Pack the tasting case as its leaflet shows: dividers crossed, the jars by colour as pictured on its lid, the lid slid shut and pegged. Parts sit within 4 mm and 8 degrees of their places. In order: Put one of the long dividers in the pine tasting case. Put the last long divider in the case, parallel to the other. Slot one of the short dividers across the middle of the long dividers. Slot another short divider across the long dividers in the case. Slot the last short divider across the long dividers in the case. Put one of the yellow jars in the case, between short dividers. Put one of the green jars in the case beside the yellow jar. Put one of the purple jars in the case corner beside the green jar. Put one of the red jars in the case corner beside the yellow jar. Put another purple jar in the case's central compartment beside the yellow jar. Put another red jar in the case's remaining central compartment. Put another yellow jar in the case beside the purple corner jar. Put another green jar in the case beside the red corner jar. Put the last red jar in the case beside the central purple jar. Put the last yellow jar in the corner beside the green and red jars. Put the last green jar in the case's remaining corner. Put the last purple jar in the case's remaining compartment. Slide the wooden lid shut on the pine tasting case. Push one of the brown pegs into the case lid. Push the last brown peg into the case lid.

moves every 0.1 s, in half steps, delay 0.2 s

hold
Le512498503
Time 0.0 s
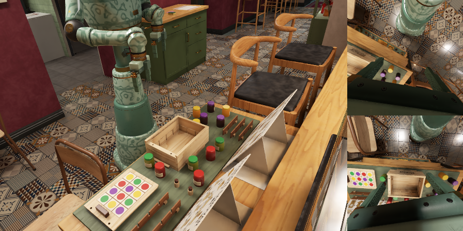C533 R455624504499600504536497593110e387560523 L472614587500600502538498592110e453567657

Le529494509
Le537492510
hold
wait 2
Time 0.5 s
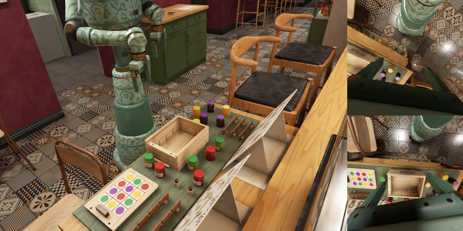C533 R456624504499600504536497593110e387560523 L472614587500600502538498592110e458566658

hold
B502497498
B505491494
R500500498 B510484488
B515476483
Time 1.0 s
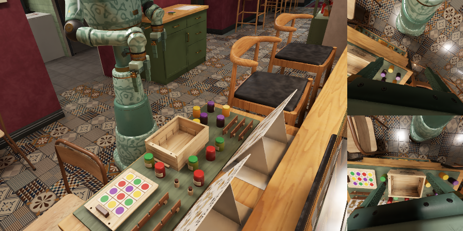C533 R455624503499600503537497593110e387560522 L472614585500600502539499592110e459565656

B519469478
B523462474
B526457470
B528454468
B529451466
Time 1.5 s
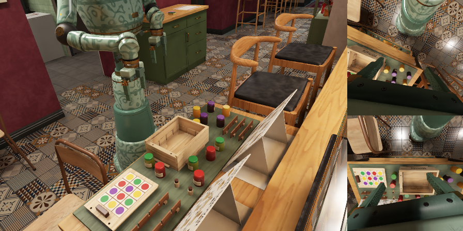C533 R449624482500600504543497590110e383560508 L473614562500600502546498589110e464565638

B530450465
B530450465
B528452467
B526455469
B524460472
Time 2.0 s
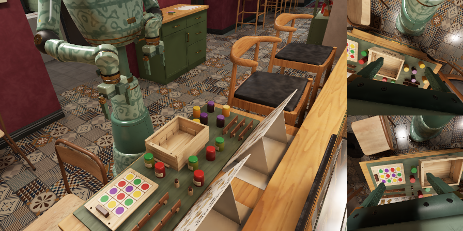C533 R434624444500600504555497583110e371560478 L468614521500600502558498582110e470565594

L499498504 B520467477
B517473481
B512481486
B507488492
hold
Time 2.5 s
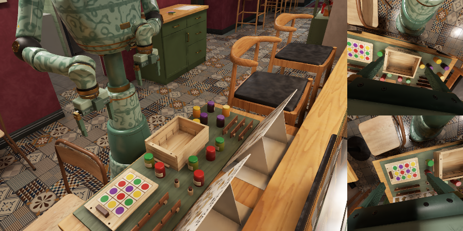C533 R422624424501600504562496578110e363560463 L463614497501600502564498577110e471565570

hold
hold
hold
hold
hold
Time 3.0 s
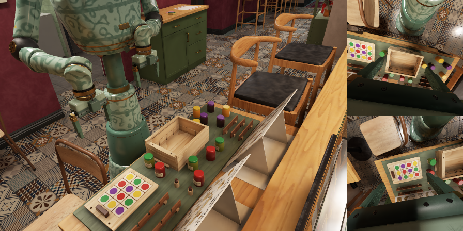C533 R421624423501600504562497578110e362560462 L462614497501600502564498576110e471565568

hold
hold
hold
hold
hold
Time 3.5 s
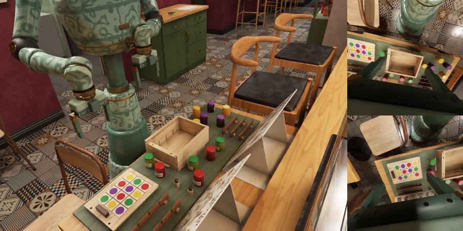C533 R421624423501600504562497578110e362560462 L462614496501600502564498577110e471565569

R508498502500496498500
R526494504503488497500
R548490507505478495500e529496480
R566486509507468495500e540490470
R580480510508458494500e550486462
